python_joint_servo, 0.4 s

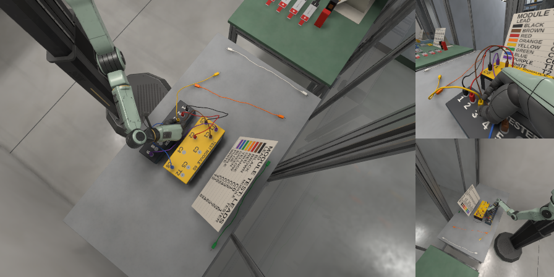R joints 78 22 61 50 -93 -49, 353 -404 85, 19 58 -79, 95 -31 0, 6, tips 20 39 148, 21 75 150, 8 53 86, -13 50 77. Torso joints 826. Base. Camera 455 -776 1289, 3 22 -98, 99 -11 0
arm.servo_j([1.365, 0.392, 1.067, 0.875, -1.624, -0.851])
arm.gripper.move(0.006)
arm.move_thumb(0.020, 0.039, 0.148)
arm.move_index(0.021, 0.075, 0.150)
arm.move_middle(0.008, 0.053, 0.086)
arm.move_ring(-0.013, 0.050, 0.077)
torso.move(0.826)
base.move(0.000, 0.000, 0.000)

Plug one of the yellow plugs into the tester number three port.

arm.servo_j([1.379, 0.420, 1.105, 0.879, -1.678, -0.808])
arm.gripper.move(0.014)
arm.move_thumb(0.020, 0.032, 0.149)
arm.move_index(0.021, 0.079, 0.150)
arm.move_middle(0.008, 0.053, 0.090)
arm.move_ring(-0.013, 0.048, 0.080)
